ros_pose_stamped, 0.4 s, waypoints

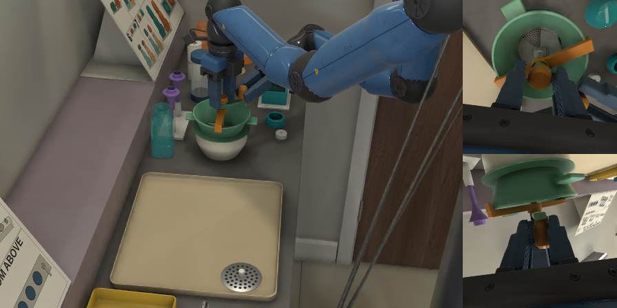R 421 -251 146, 63 70 -35, -74 67 0, 24. L 468 -211 147, 0 0 -100, -54 -84 0, 36. Base. Camera 225 1249 1034, 12 -81 -58, -99 -16 3
right_pose: {position: {x: 0.4212, y: -0.2506, z: 0.1463}, orientation: {x: -0.333, y: 0.750, z: 0.232, w: 0.523}}
right_gripper: {position: 0.0241}
left_pose: {position: {x: 0.4675, y: -0.2108, z: 0.1474}, orientation: {x: -0.960, y: 0.279, z: 0.001, w: 0.001}}
left_gripper: {position: 0.0364}
base: {forward: 0.0000, left: 0.0000, turn_left: 0.000}

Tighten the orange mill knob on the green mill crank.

right_pose: {position: {x: 0.4209, y: -0.2505, z: 0.1466}, orientation: {x: -0.333, y: 0.749, z: 0.232, w: 0.523}}
left_pose: {position: {x: 0.4676, y: -0.2109, z: 0.1475}, orientation: {x: -0.999, y: 0.044, z: 0.002, w: 0.000}}
